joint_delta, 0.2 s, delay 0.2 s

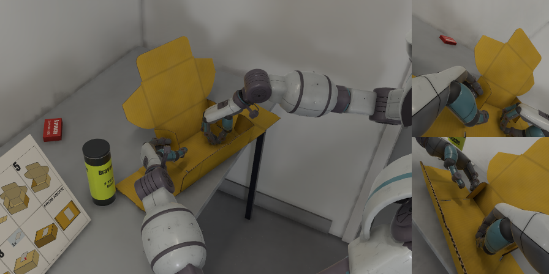R joints 41 50 -25 111 45 -65 13, 675 -299 822, -1 0 -100, 94 34 -1, 0, tips 21 51 152, 30 65 152, 6 66 153. L joints 56 22 -45 90 70 -35 49, 748 -139 876, -17 -93 -34, -98 13 13, 45, tips 22 -25 153, 30 -90 155, 6 -91 154. Torso joints 472. Base. Camera 204 752 1810, 33 -69 -65, -88 -47 4

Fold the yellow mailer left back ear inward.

R495497498493495511497504t500494502i500504502m500503502 L501499500497502499498501t500501500i500500500m500500500 B500500500
